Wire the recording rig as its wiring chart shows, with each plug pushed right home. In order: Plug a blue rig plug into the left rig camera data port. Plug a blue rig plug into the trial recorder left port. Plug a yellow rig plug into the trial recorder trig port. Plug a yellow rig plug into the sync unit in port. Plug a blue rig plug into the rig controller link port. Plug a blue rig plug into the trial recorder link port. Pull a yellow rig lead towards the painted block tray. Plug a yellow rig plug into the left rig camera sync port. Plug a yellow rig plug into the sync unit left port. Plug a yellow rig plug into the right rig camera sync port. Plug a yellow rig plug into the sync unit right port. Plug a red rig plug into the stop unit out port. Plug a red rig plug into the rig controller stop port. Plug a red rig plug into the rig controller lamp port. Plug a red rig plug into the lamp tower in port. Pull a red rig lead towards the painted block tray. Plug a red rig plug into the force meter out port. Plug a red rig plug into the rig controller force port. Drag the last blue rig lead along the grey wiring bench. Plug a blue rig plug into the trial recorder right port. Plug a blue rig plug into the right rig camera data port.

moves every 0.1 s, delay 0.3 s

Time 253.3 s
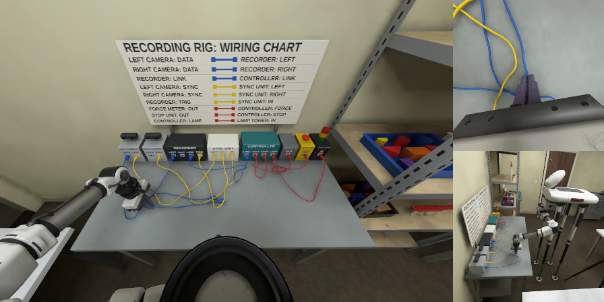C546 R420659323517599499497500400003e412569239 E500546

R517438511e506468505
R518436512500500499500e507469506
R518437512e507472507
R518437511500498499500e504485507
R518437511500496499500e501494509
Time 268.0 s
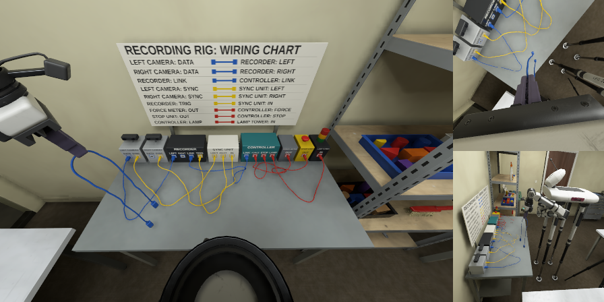C546 R424557307511599513577500436002e423542220 E500546

hold
hold
hold
hold
hold
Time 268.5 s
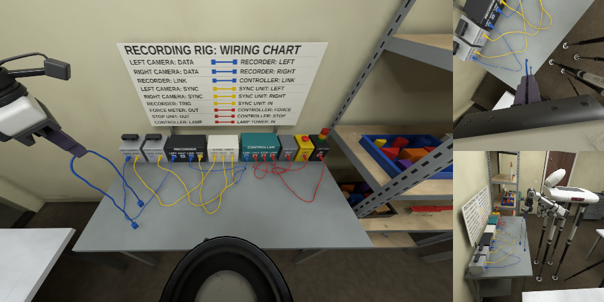C546 R424557307511599513577500436002e423542220 E500546

hold
hold
hold
hold
hold
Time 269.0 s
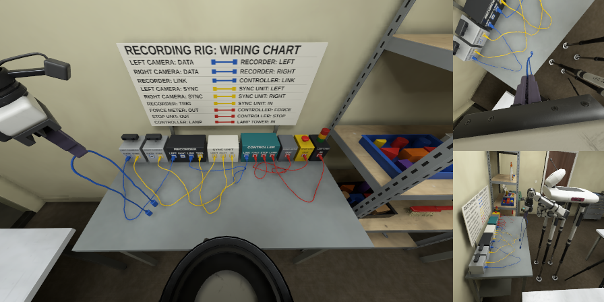C546 R424557307511599513577500436002e423542220 E500546

hold
hold
hold
hold
hold
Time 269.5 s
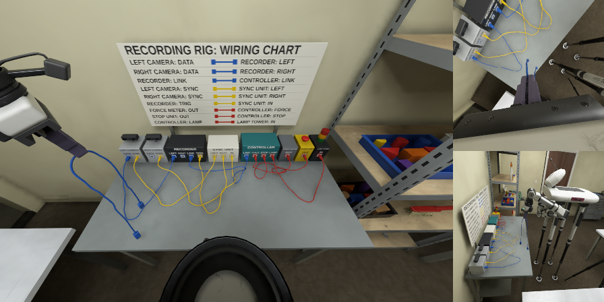C546 R424557307511599513577500436002e423542220 E500546

hold
hold
hold
hold
hold
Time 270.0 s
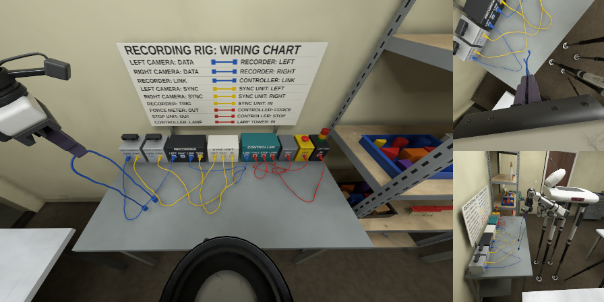C546 R424557307511599513577500436002e423542220 E500546

hold
hold
hold
hold
hold
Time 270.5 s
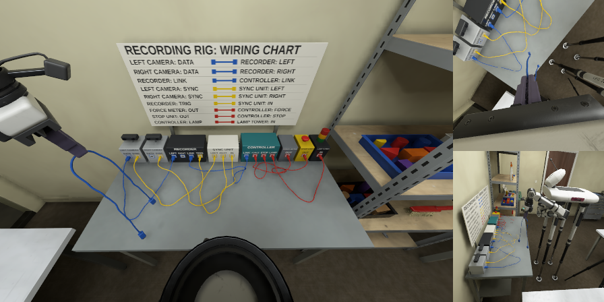C546 R424557307511599513577500436002e423542220 E500546

hold
hold
hold
hold
hold
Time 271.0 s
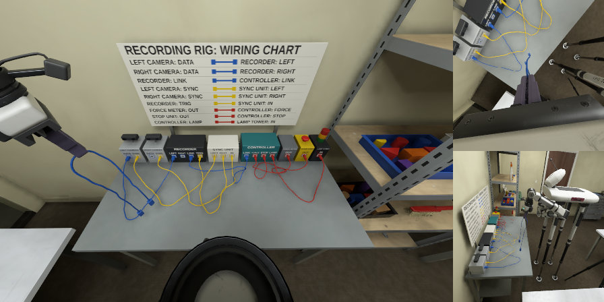C546 R424557307511599513577500436002e423542220 E500546

hold
hold
hold
hold
hold
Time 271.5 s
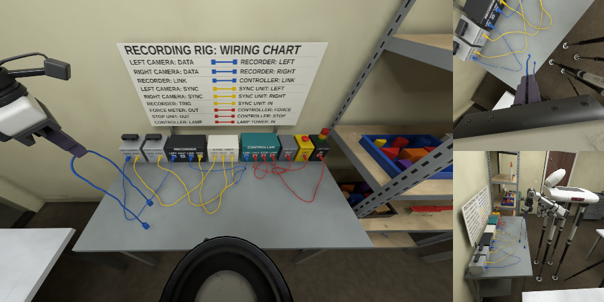C546 R424557307511599513577500436002e423542220 E500546

hold
hold
hold
hold
hold
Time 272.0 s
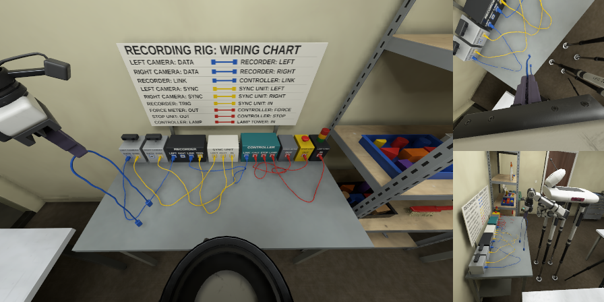C546 R424557307511599513577500436002e423542220 E500546

hold
hold
hold
hold
hold
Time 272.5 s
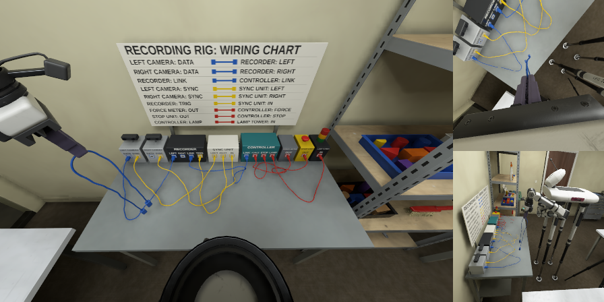C546 R424557307511599513577500436002e423542220 E500546

hold
hold
hold
hold
hold
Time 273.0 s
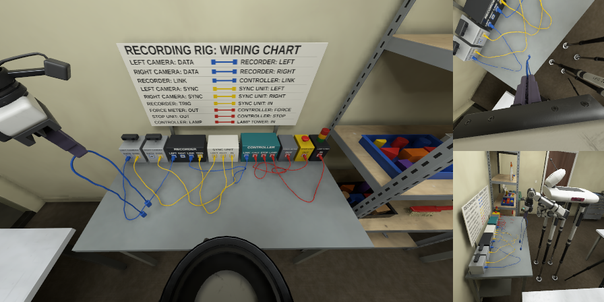C546 R424557307511599513577500436002e423542220 E500546

hold
hold
hold
hold
hold
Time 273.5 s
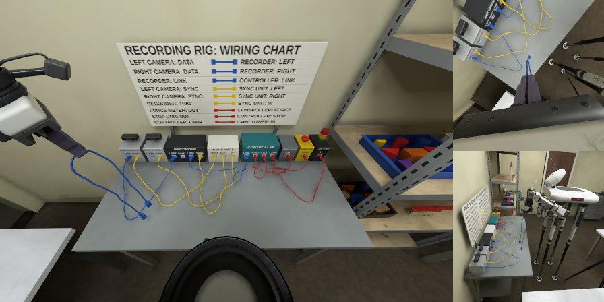C546 R424557307511599513577500436002e423542220 E500546

hold
hold
hold
hold
hold
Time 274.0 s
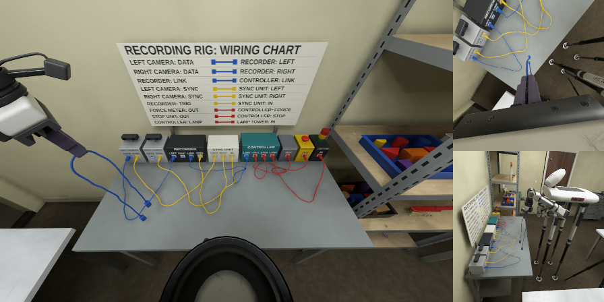C546 R424557307511599513577500436002e423542220 E500546

hold
hold
hold
hold
hold
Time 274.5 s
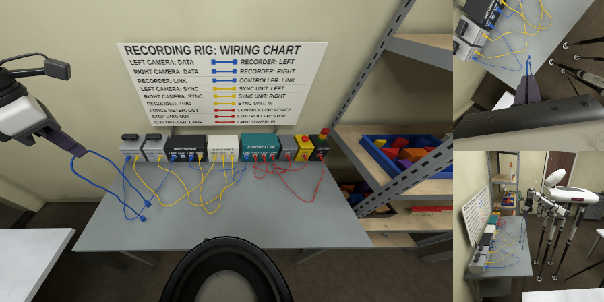C546 R424557307511599513577500436002e423542220 E500546

hold
hold
hold
hold
hold
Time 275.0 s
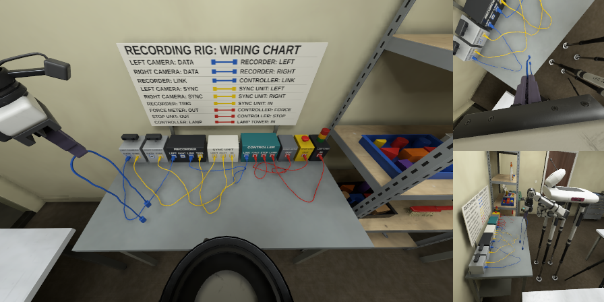C546 R424557307511599513577500436002e423542220 E500546

hold
R500506504
R499513507
R500522509499500501500
R503528510498500502500e496507504
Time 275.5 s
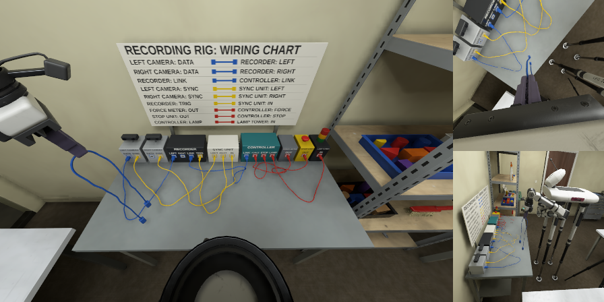C546 R424557307511599513577500436002e423542220 E500546

R510533509495500505500e498501506
R518536506492500507500e499497508
R524537504492500507500e499496510
R527536503493500506500e499496510
R530534502494500505500e498496512
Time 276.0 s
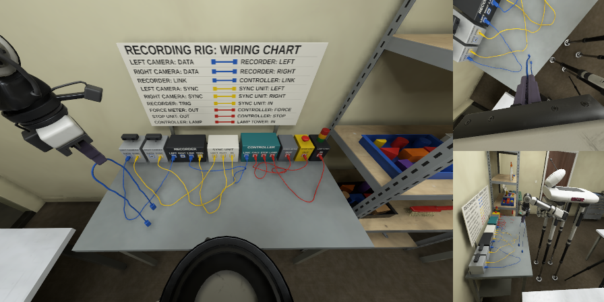C546 R427571312507599508577500436002e421544222 E500546

R531533501494500505500e498495514
R532532500495500504500e498495516
R533532500495500504500e498495519
R533531500496500503500e498496520
R533531500497500502500e496501523
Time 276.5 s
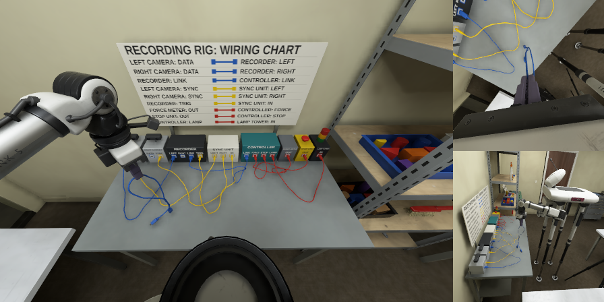C546 R442589313496600496577500436002e420542228 E500546

R534530499498500501500e490516527
R534530499499500501500e490519529
R535531500
R535531500
R535530499
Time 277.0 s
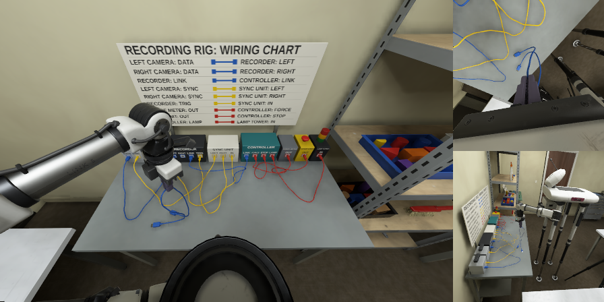C546 R459605312491599490577500436002e418543239 E500546

R535530499
R536530499
R536530499e506504543
R536530499
R535530499
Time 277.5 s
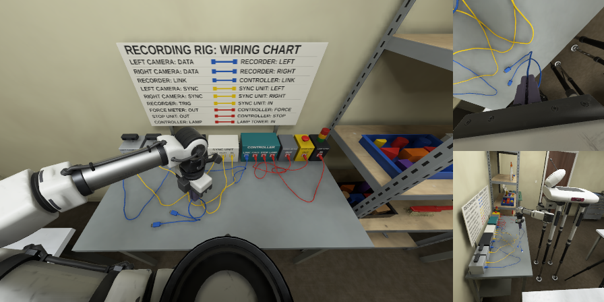C546 R477620312491599490577500436002e416548256 E500546

R536530500
R536529500
R536529499
R536529499
R536530499
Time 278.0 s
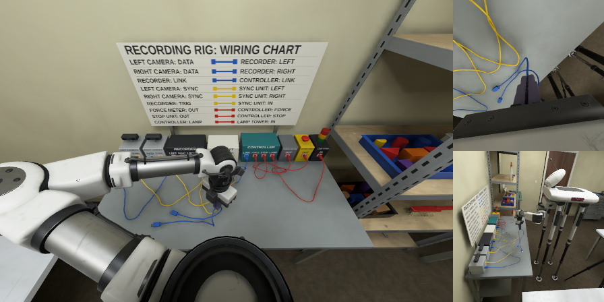C546 R495636311491599489577500436002e420553280 E500546

R536530499e528523545
R536529499e530523542
R534527499e531524537
R530524499e528523530
R527521499e524521524
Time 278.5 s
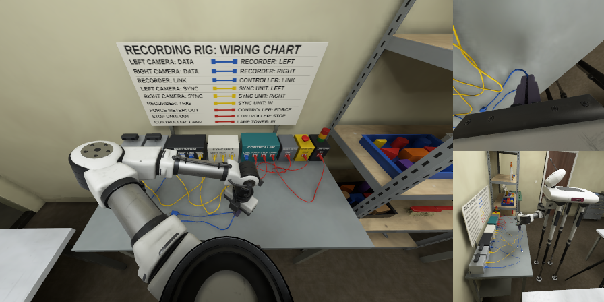C546 R514651310491599489577500436002e432564305 E500546

R522517499e522516519
R518513499
R513509499
R510506500
R505503500
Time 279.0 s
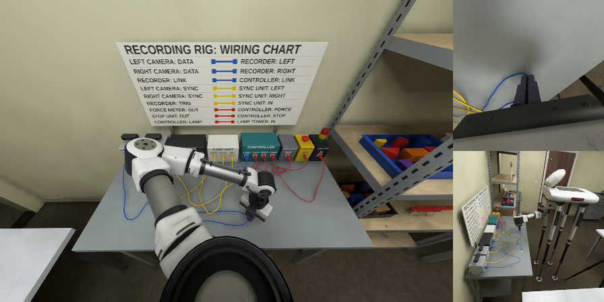C546 R527663310490599489576500436002e446575320 E500546

hold
hold
hold
R500500500500500500531
hold
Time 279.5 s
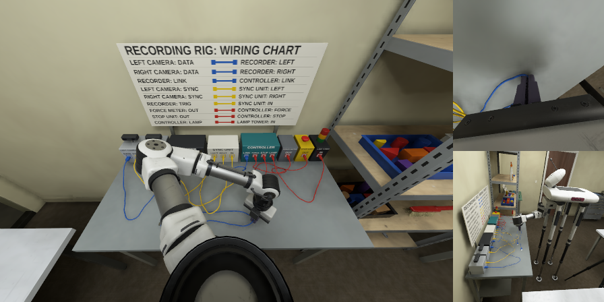C546 R531665310491599490576500436002e451578323 E500546

hold
hold
hold
hold
R499498501
R498488502
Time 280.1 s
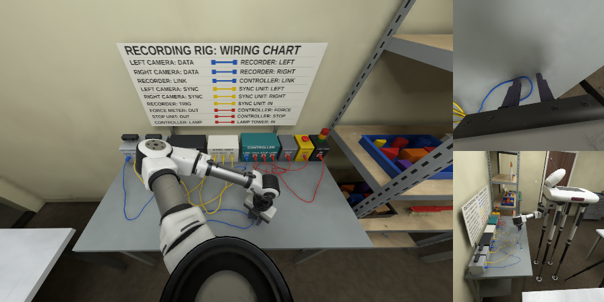C546 R531665310491599490576500436033e451578323 E500546

R495477503500499500500
R488468507500493500500
R479466511500486500500
R473471512500478500500e467480470
R471479512500472500500e467484467
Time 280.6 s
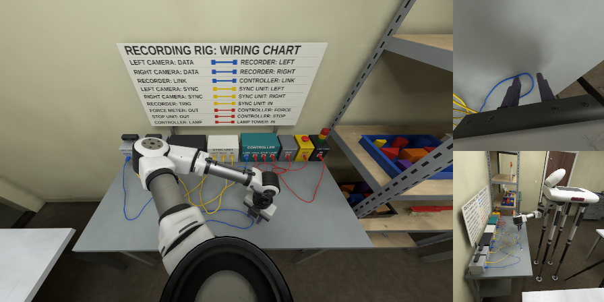C546 R530660310491599490577500436033e449575322 E500546

R470485511499469500500e469489465
R468488510499468500500e469491462
R466491508500468500500e470493459
R465493507501469500500e473493458
R464495506500469500500e476494457
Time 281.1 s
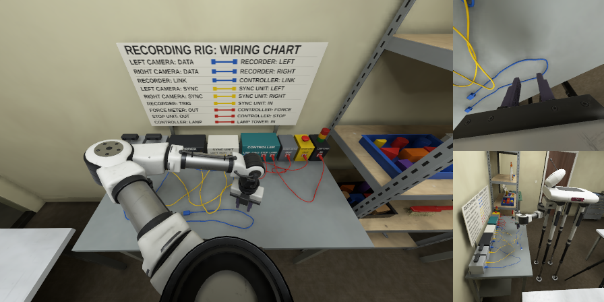C546 R517647316496599487596500470033e434566307 E500546

R463496506501469500500e479494456
R462498504503469501500e482493455
R462499502506470503500
R463501501508471505500
R465502501509471506500
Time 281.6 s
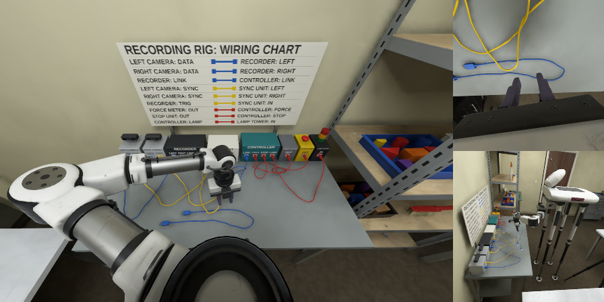C546 R499643320504599487597500526033e420563285 E500546

R467503500509471508500
R468504498509471509500
R470506497507471510500e500491488
R471507497506471511500
R474507497505471511500
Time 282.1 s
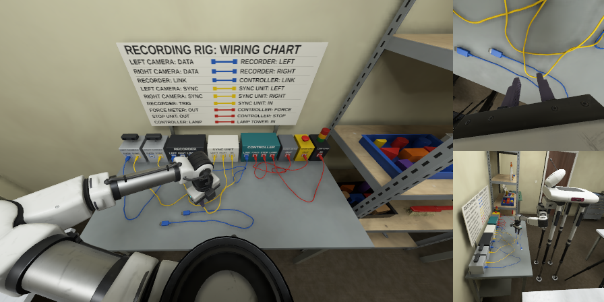C546 R481644321498600502570500571033e415559265 E500546

R478508496505472511500
R481509496503475512500
R484510497502479512500
R486511497501484511500
R489512497501489509500e504504519
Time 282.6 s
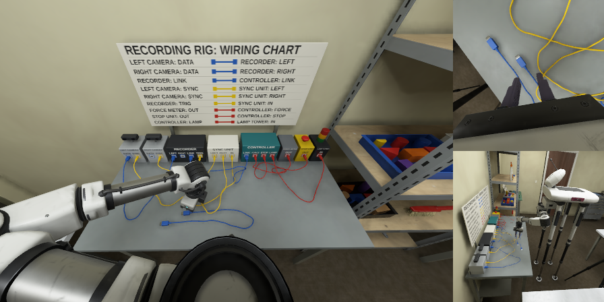C546 R467647319477597506526500597033e414558262 E500546

R492512498500494506500
R496511499500498503500
R498507499
hold
R500500500
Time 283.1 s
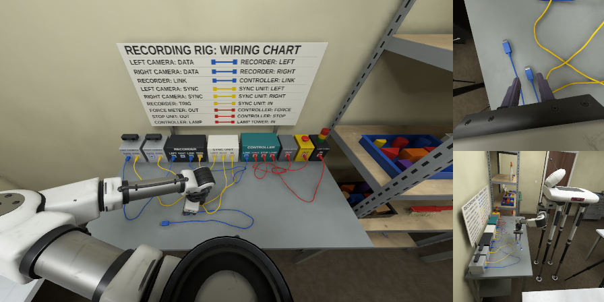C546 R460653318460592500500500600033e416560272 E500546

hold
hold
R498508501500497500500
R496516501500493500500
R496520500500493500500
R498519500500495500500
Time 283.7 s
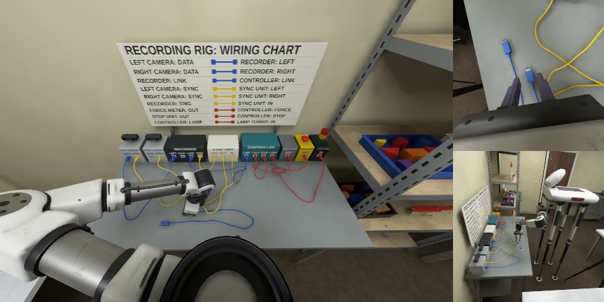C546 R460655317460591500500500600033e416562272 E500546

R499516500500497500500
R500512500
R500507500
hold
hold
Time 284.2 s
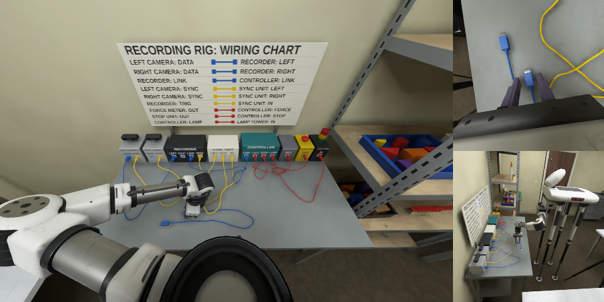C546 R458664318460591496491500600033e415569274 E500546

hold
hold
R500500500500500500467
hold
hold
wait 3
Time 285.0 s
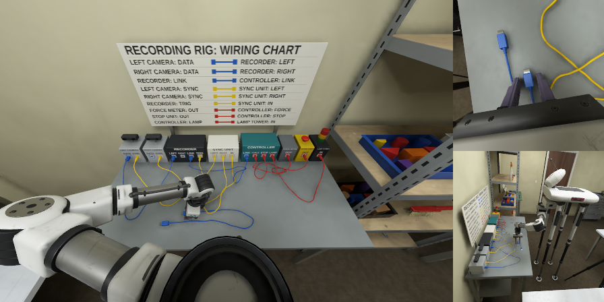C546 R458665317460591496491500600032e415571274 E500546

R500494500e501492501
R500485502
R498475507500504500500
R496469514500510500500
R493468522500518500500
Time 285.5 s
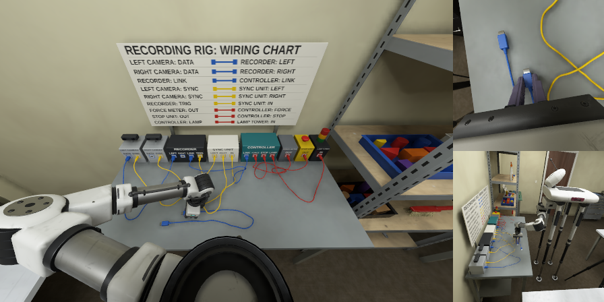C546 R458664318460591496491500600016e415570274 E500546

R491472529500525500500e504471492
R489478534500529500500e504473491
R488482538500531500500e504479492
R488486541500531500500e502486493
R487490543500531501500e501491496
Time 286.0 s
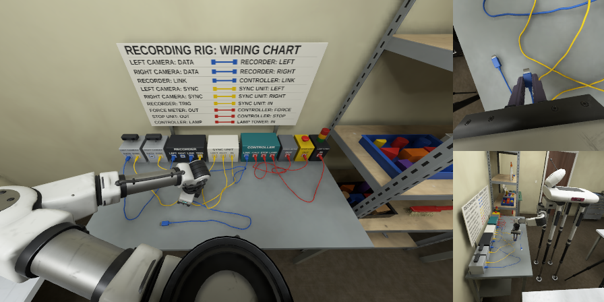C546 R455649328460591508519500598016e416557271 E500546

R487494543501531501500e501495497
R486497543501531500500e500498497
R487500542500531500500e499502500
R487503541500531500500e499506503
R489506538500531500500e499508505
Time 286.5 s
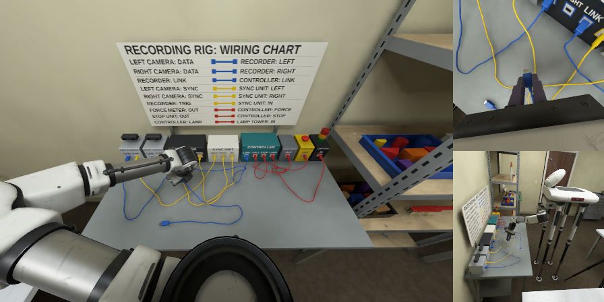C546 R449644349470591527567500574016e418550269 E500546

R490508534501531500500e498511504
R492510530501529500500e498512506
R493511526500526500500
R495512523500521500500
R496513522500515500500
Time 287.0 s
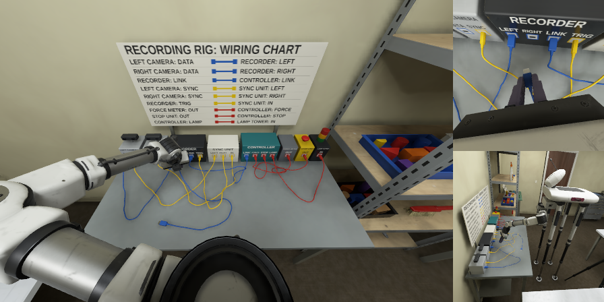C546 R443646369488591539596500528016e417553271 E500546

R498512519500509500500
R499509516
R500505510
R500502504
hold
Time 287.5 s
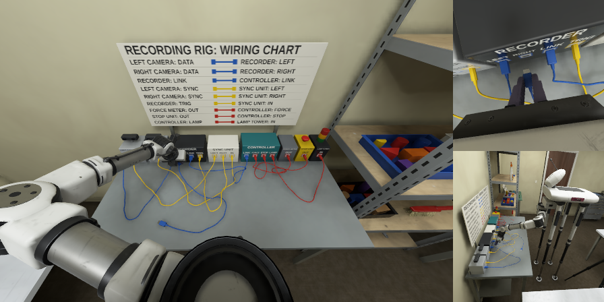C546 R441653380500591541600500500016e417561276 E500546

hold
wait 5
R501500503e502497504
R503500505
R503500507
R503500506
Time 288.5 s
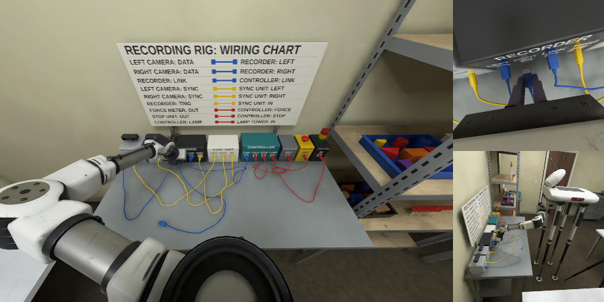C546 R441653382500591541600500500016e417563278 E500546

R502500506500501500500
R501500505
R500500505
R500500505
R500500505
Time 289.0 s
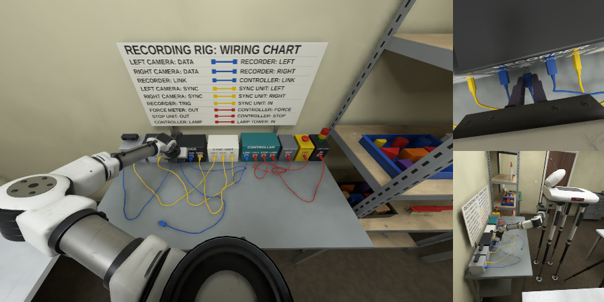C546 R442653385500591541600500499016e419563281 E500546

R500500506
R500500508
R500500509
R500500510
R500500511
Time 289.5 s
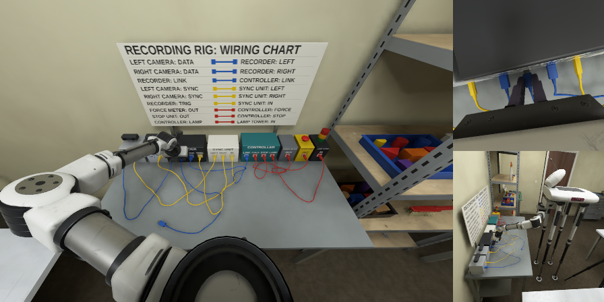C546 R442653387500592540600500499016e419564283 E500546

hold
hold
R501500505
R501500502
hold
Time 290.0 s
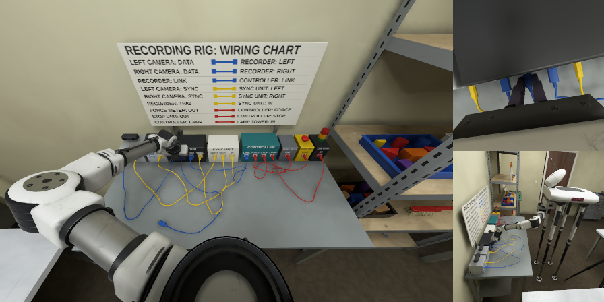C546 R442653389500592539600500499016e420565285 E500546

R501500501
hold
R501500502
hold
hold
R501500502501500500517
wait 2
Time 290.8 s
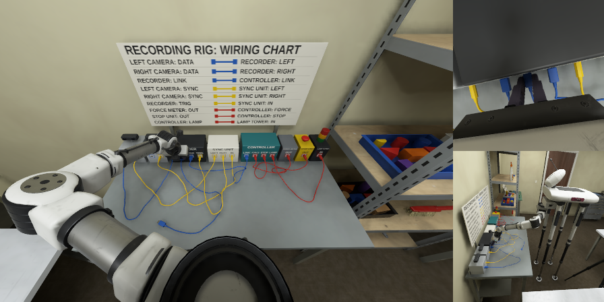C546 R442653388500592540600500499016e419565284 E500546

hold
hold
hold
R499494497
R499484492e499485492
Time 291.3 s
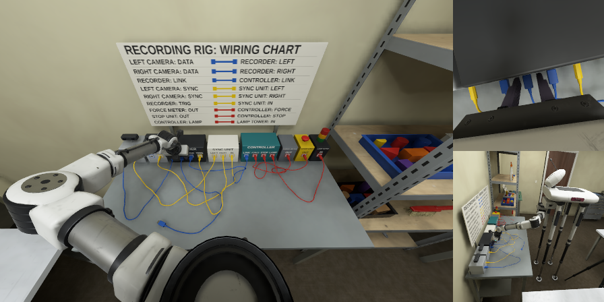C546 R442653389500591541600500499033e419565284 E500546

R499475483500496500500
R499472472500489500500
R496476461500482500500
R495484452500478500500e495479464
R494492446500476499500e493490460
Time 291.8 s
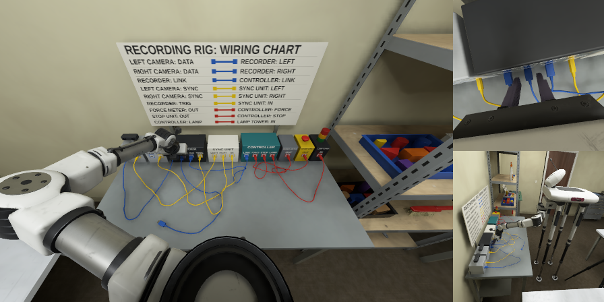C546 R442646384498591541600500503033e419559281 E500546

R494497443500476499500e493495458
R494501440499476500500e493503458
R494504439499477500500e493510455
R494506439500478500500
R494508439500478500500
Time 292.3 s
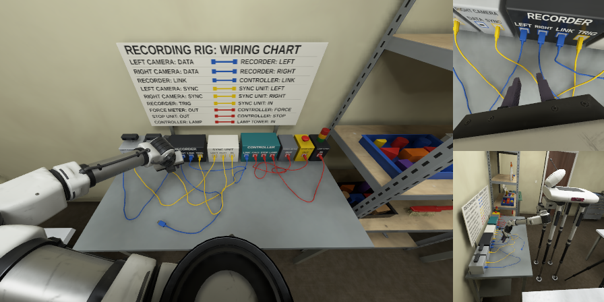C546 R439640358483591538591500541033e416550262 E500546

R494511441499478500500e501502460
R495513444499478500500e502503464
R495514449499478500500e502506469
R496515456500480500500e502509475
R497516465500484500500e502511482
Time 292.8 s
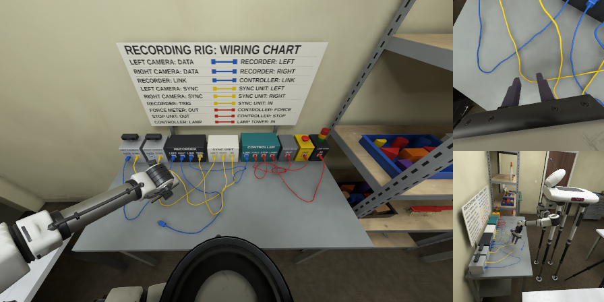C546 R436644327470591528568500573033e415553240 E500546

R498518473500488500500e501513487
R499517482499493500500
R499514489499497500500
R499510495
hold
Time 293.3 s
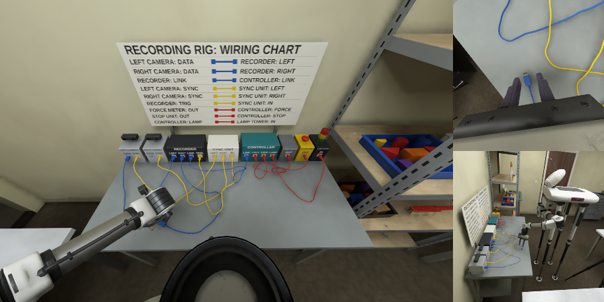C546 R435652308464591519544499590033e416558227 E500546

hold
hold
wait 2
R501508500500499499500
R502516501500497499500
R502520501499497499500
